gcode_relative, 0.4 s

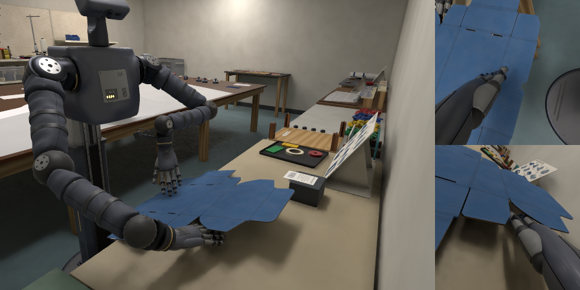R 626 -202 785, 9 25 -96, 32 91 27, 30, tips 55 104 75, 27 143 97, 4 154 102, -17 142 101, -40 121 88. L 286 60 823, -27 23 -94, -72 59 35, 27, tips 55 -104 75, 26 -141 101, 4 -151 103, -18 -145 98, -40 -123 85. Base. Camera 1001 -723 1347, -48 81 -34, 86 52 3

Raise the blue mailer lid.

T1 G91 G1 X0.0 Y0.0 Z0.0 A0.0 B0.0 C0.0 S29.2
T2 G91 G1 X36.9 Y5.8 Z16.4 A-4.9 B-5.9 C0.2 S28.2
T2 M100 (middle) 1.2 -3.5 -3.6
